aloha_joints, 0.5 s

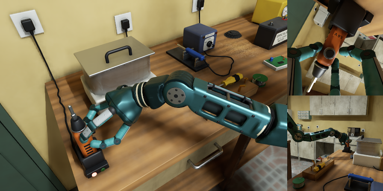R joints 8 26 79 13 -36 -123, 717 31 113, 64 61 -46, -70 72 -2, 34, tips 0 -39 153, 16 9 149, -16 9 150. Torso joints 738. Camera 496 262 474, 23 -72 -65, -97 -25 -7
[0.134, 0.456, 1.382, 0.227, -0.628, -2.139, 0.23, 0.000, -0.039, 0.153, 0.016, 0.009, 0.149, -0.016, 0.009, 0.150, 0.738]

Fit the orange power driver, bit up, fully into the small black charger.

[0.134, 0.454, 1.382, 0.227, -0.626, -2.141, 0.33, 0.000, -0.046, 0.152, 0.026, 0.015, 0.150, -0.026, 0.015, 0.150, 0.738]
